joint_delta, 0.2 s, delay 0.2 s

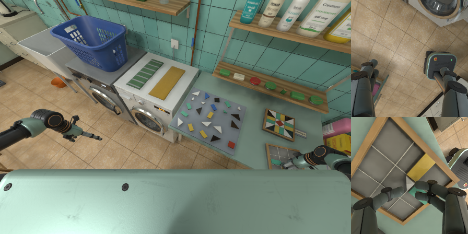R joints -31 65 65 81 -52 -149, 227 -672 40, 0 0 -100, -51 86 0, 19, tips 0 -19 130, 12 17 131, -12 17 131. L joints -29 79 103 73 -64 104, 345 511 157, 0 0 -100, 0 -100 0, 126, tips 0 75 145, 12 -74 147, -12 -74 147. Torso joints 856. Base. Camera 118 0 801, 50 0 -87, 0 -100 0

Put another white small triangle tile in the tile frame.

R497504502506501500501t500500500i500499500m500500500 B500500500
